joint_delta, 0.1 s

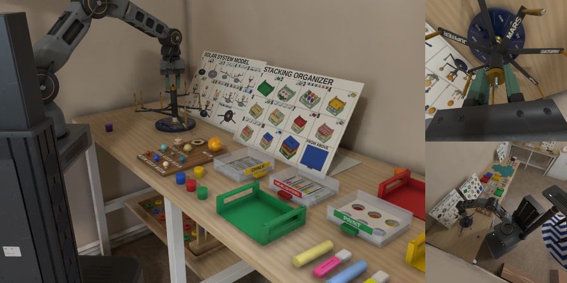R joints 43 38 82 0 60 122, 452 -359 934, 0 0 -100, -27 96 0, 27. Torso joints 469. Base. Camera -1048 -607 1285, 93 6 -37, 5 -100 -2

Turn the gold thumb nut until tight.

R500498499500502510515 B500500500
